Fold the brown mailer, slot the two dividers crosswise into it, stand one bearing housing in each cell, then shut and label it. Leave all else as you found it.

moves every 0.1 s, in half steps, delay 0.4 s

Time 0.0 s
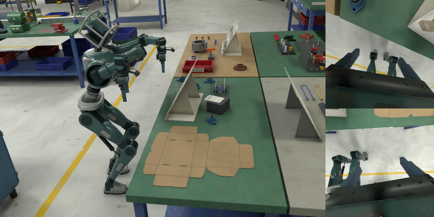C527 R431684653500600500498500400110e451642725 L485708814500600500498500400111e450665880

hold
R500496500 L500496500
R500486500e500486500 L500486500e500486500
R500474500e500472500 L500474500e500472500
R500462500e500462500 L500462500e500462500
R500454500e498458499 L500454500e500458500
R500450500e498456499 L500450500e500456500
R500456500e500458500 L500454500e500458500
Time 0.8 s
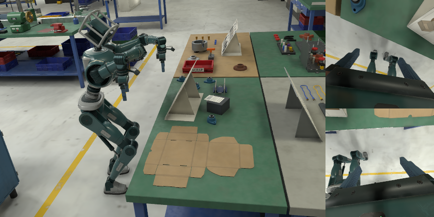C527 R431682653500600500498500400110e450641725 L485705814500600500498500400111e450664880

R500460500e500458500 L500460500e500460500
R500462500e500460500 L500462500e500460500
R500460500e500460500 L500460500e500460500
R500460500e500460500 L500460500e500460500
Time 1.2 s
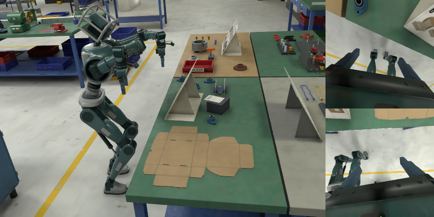C527 R431672653500600500498500400110e450632725 L485695814500600500498500400111e450655879

R500460500e500460500 L500462500e500460500
R500460500e500460500 L500460500e500460500
R500458500e500460500 L500458500e500460500
R500460500e500460500 L500460500e500460500
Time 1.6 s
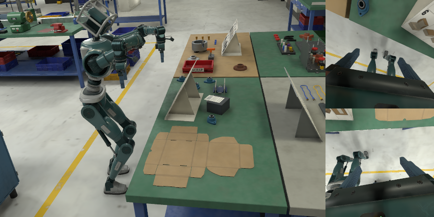C527 R431663653500600500498500400110e450623725 L485686814500600500498500400111e450646879

R500462500e500462500 L500462500e500460500
R500466500e500462500 L500464500e500462500
R500472500e502466501 L500472500e499466502
R500484500e503478499 L500486500e501478503
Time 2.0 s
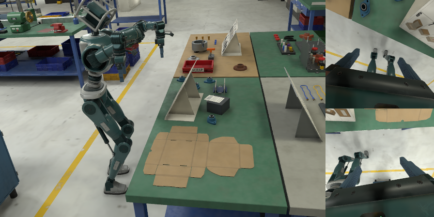C527 R431654653500600500498500400110e450614725 L485677814500600500498500400111e450637879

R500496500
hold
hold
hold
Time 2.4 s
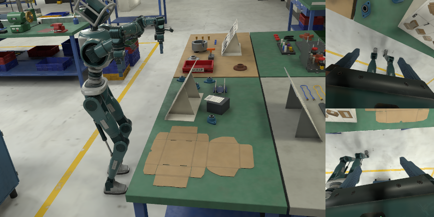C527 R431647653500600500498500400110e450606725 L485670814500600500498500400111e450628879

hold
hold
B500498500
B501496499
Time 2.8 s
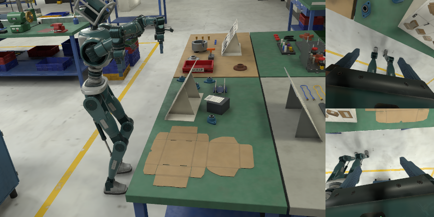C527 R431647653500600500498500400110e451605725 L485670814500600500498500400111e450628880

B502493499
B502491498
B502490498
B503488498
B504485498
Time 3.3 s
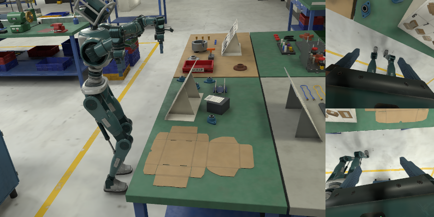C527 R431647652500600500498500400110e451605724 L486670814500600500498500400111e450627879

B504483497
B504482496
B504480496
B505478496
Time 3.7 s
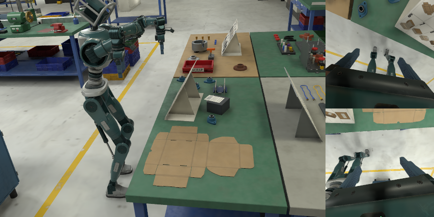C527 R431647647500600500498500400110e451605719 L487670808500600500497500400111e451627874

B505476496
B506474496
B506473495
B507471494
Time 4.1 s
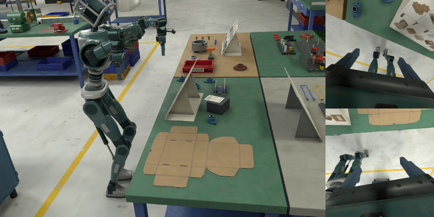C527 R431647639500600500496500400110e452605710 L489670799500600500496500400111e454627865

B507470494
B507469495
B507467494
B508466494
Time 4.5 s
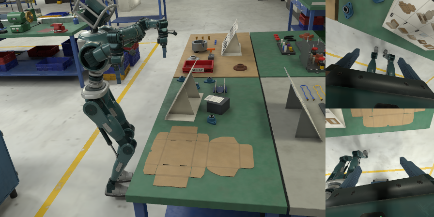C527 R432647626500600500495500400110e453605698 L491670786500600500495500400111e457627852

B508465494
B508464494
B508463493
B508462493
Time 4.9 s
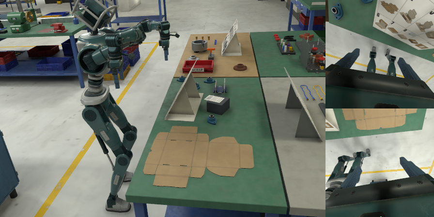C527 R432647612500600500493500400110e455605682 L494670770500600500493500400111e461627837

B509461493
B509461493
B509461493
B509461493
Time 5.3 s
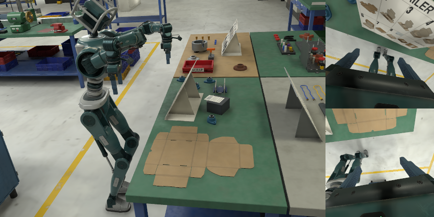C527 R432647594500600500491500400110e456605665 L497670752500600500491500400111e466627819

B509461493
B508460493
B508460493
B509460492
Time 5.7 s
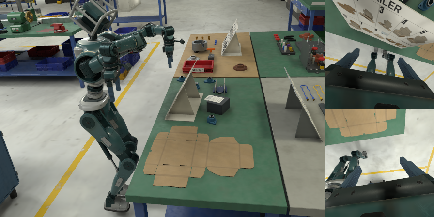C527 R431647575500600500489500401110e457605645 L500670731500600500489500401111e470627799

B509460492
B509461493
B509461493
B509462493
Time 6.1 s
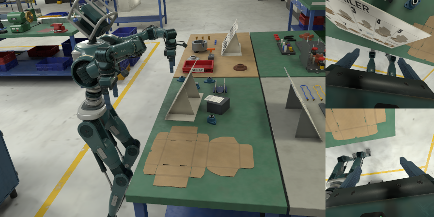C527 R430647556500600500487500401110e457605626 L502670711500600500487500401111e473627779

B508463493
B508464494
B508464494
B508465494
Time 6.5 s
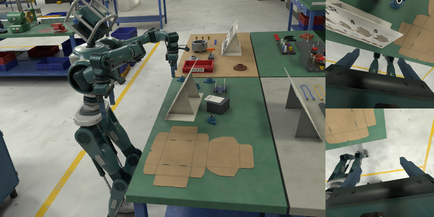C527 R428647538500600500485500401110e457605606 L504670690500600500485500401111e477627759

B508467494
B507468494
B507468494
B507470495
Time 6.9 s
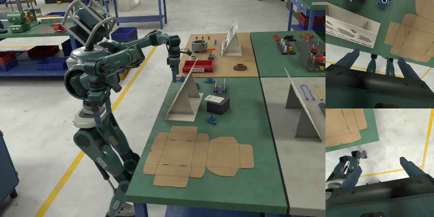C527 R426647520500600500483500402110e457605588 L505670671500600500483500402111e480627741

B506472495
B506473495
B506475495
B505477496
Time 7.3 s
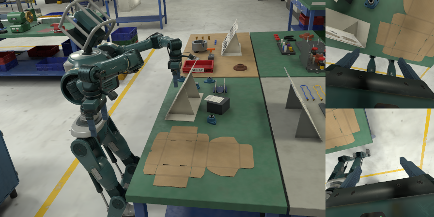C527 R424647505500600500481500402110e456605572 L506670654500600500481500402111e482627724

B505479496
B504480496
B504482497
B504484498
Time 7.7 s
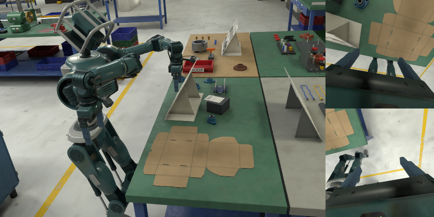C527 R422647491500600500479500402110e455605558 L506670640500600500479500402111e483627711

B503486498
B502488497
B502491498
B502493499
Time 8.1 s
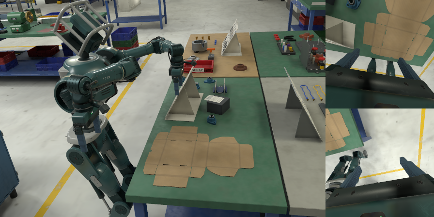C527 R421647482500600500478500402110e454605549 L506670629500600500478500402111e484627700

B502494499
hold
hold
hold
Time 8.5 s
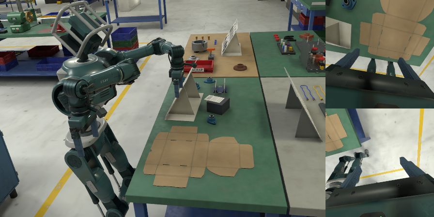C527 R420647476500600500478500403110e454605543 L506670623500600500478500403111e485627694

hold
hold
hold
hold
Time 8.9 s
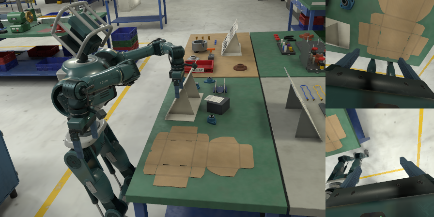C527 R420647474500600500477500403110e454605541 L506670621500600500477500403111e485627692

R497500501
R496498500499498502500
R491498500497496505500e504510500
R488498500498494508500e507516499
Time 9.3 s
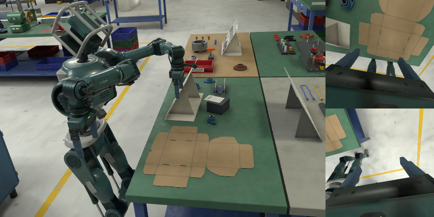C527 R420647475500600500477500403110e454605541 L506670621500600500477500403111e485627693

R484496500498492508500e506516497
R479494500497490510500e508518498
R478494502496488511500e510522499
R477492501495486513500e509526500
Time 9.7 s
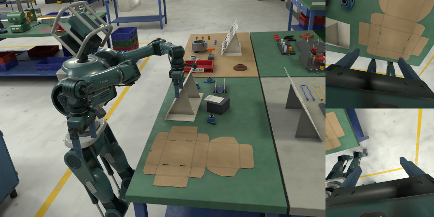C527 R418646475497600499480498402110e454606541 L506670621500600500477500403111e485627692

R475490504496484516500e510530499
R472486505497482519500e512534500
R471484507496482520500e512536500
R470482509496480523500e512540500
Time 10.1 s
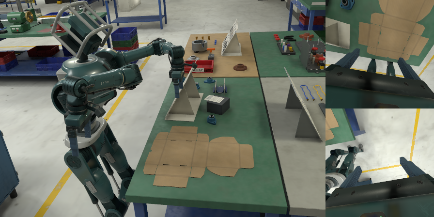C527 R414645475490599495488494401110e456610540 L506670621500600500477500403111e485627692

R472478510497476526500e512544500
R474476511499476527500e510548499
R476474514500474530500e508552498
R476472519501472530500e507554499
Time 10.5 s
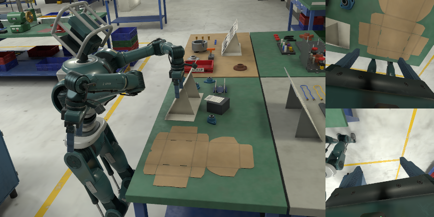C527 R408642476476597490503490401110e458617540 L506670621500600500477500403111e485628692

R479470521502472533500e506558501
R485466524505470537500e504560500
R490466526507470538500e501562503
R494468531510468540500e498566504
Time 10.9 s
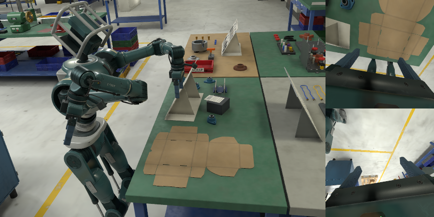C527 R402636479459590482525492403110e460627540 L506670621500600500477500403111e485628692

R500466534513468543500e495568504
R505466537514468544500e491572504
R513468539515466547500e485574506
R515474543519466549500e482576508
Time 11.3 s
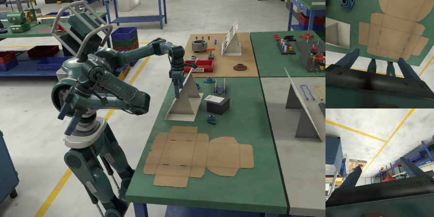C527 R399629485441576474547506412110e461640541 L506670621500600500477500403111e485627692

R521478546521468553500e479576509
R524480547525470555500e474576511
R528486549528470557500e468576512
R531494551529470559500e461576513
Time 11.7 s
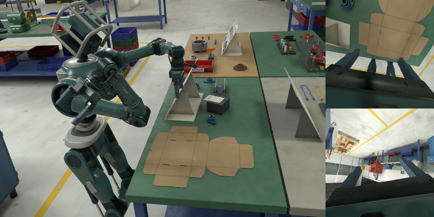C527 R401621493426556463561534429110e459656542 L506670621500600500477500403111e485627692

R532500554530472562500e456578514
R536500554531474565500e450574511
R550494550526478574500e442570498
R582478543507484584500e433564468
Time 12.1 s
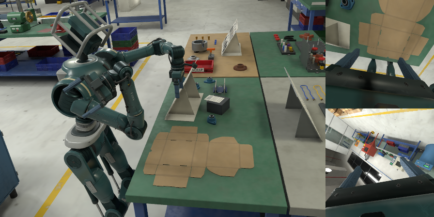C527 R407618504418530452553571453110e454673545 L506670621500600500477500403111e485627692

R621466530481490583500e436544430
R642470516465494576500e442520406
R649488507460498574500e441504399
R649514500461502575500e438494402
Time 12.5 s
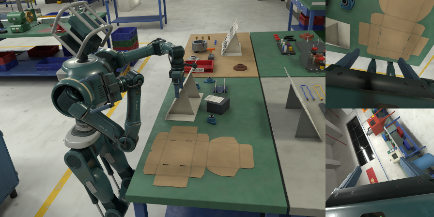C527 R418617516421496439513596476110e442690547 L506670621500600500477500403111e485627692

R645544489462506577500e434486404
R636570481459510575500e432478408
R612578504444508565500e440466414
R567558573422492537500e464458432
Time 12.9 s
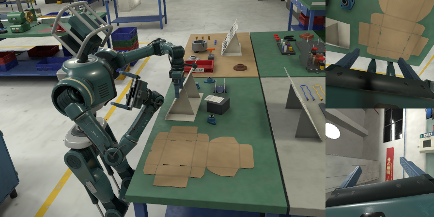C527 R448613520443439445460579453110e429696529 L506670621500600500477500403111e485627692

R513526637415470506500e497460460
R475510666417460489500e518468480
R454516666420458479500e526474489
R443530654422458475500e531474494
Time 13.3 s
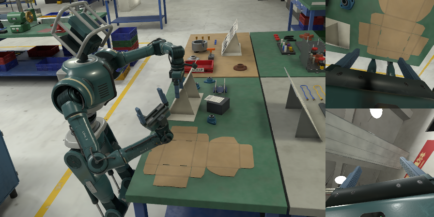C527 R474628521482404480428527436110e415691510 L506670621500600500477500403111e485627693

R434544641425460475500e531474497
R428554627428466474500e530474500
R429566612428468469500e531474501
R433576593431472469500e533474502
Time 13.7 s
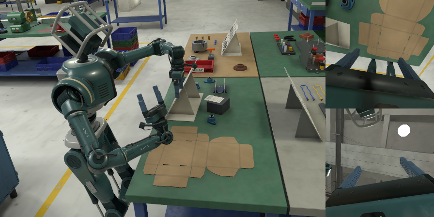C527 R468633557470410533451485414110e417684504 L506670621500600500477500403111e485628693

R438586580431476469500e530472503
R446592561432478470500e529472502
R454596546433482468500e529472502
R466598534437486465500e528472504
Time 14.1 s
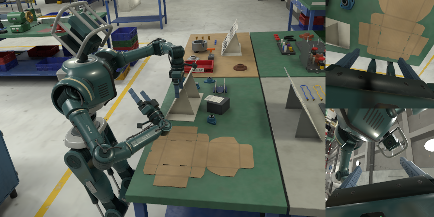C527 R453646583443445561466448422110e423679505 L506670621500600500477500403111e485627692

R478596520441490465500e525470505
R486596508444492465500e523472504
R495592497447494464500e523474504
R505584491451496464500
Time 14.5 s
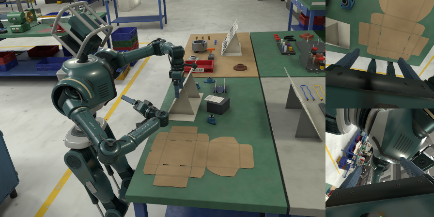C527 R441666596426493566461423449110e429674505 L506670621500600500477500403111e485628692

R514578487454498463500
R520570481458500465500
R526564478460500464500
R532556474465500465500
